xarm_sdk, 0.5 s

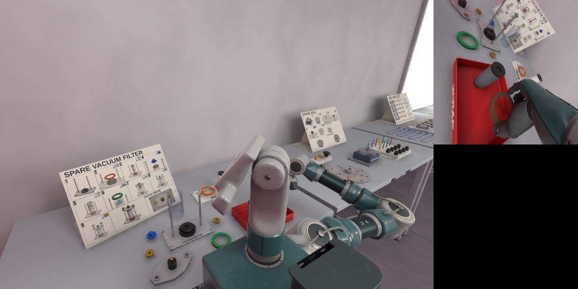R 385 -338 76, 12 -12 -98, 71 71 0, 47, tips 15 6 124, 15 91 126, 6 45 62, -10 43 56, -22 42 50. Base. Camera -204 253 657, 80 -47 -37, -51 -86 -2
arm.set_servo_cartesian([384.5, -338.1, 75.6, 179.8, 10.0, 134.9])
arm.set_gripper_position(416)
arm.move_thumb(15.3, 5.8, 124.5)
arm.move_index(15.2, 90.5, 125.6)
arm.move_middle(6.3, 45.1, 62.2)
arm.move_ring(-9.9, 42.6, 55.8)
arm.move_little(-22.0, 42.0, 50.5)
base.move(0.0, 0.0, 0.0)

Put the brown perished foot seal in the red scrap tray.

arm.set_servo_cartesian([377.5, -339.5, 20.5, 179.8, 10.0, 134.9])
arm.set_gripper_position(279)
arm.move_thumb(15.6, 17.7, 124.4)
arm.move_index(15.1, 80.2, 126.3)
arm.move_middle(6.3, 44.3, 62.7)
arm.move_ring(-10.1, 42.1, 56.4)
arm.move_little(-21.5, 41.6, 50.8)
base.move(0.2, -0.1, 0.0)
